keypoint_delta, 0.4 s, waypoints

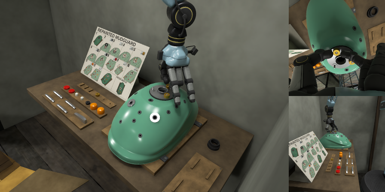R 129 417 687, 0 100 -1, 37 -1 -93, 20, tips 0 -23 158, 30 120 161, 0 20 160, -30 120 161. Base. Camera 626, 4 57 82, 100 -7 0

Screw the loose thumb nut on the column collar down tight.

R502500500480501476517501524t500501500i500505496m500499499r500504497 B500500500
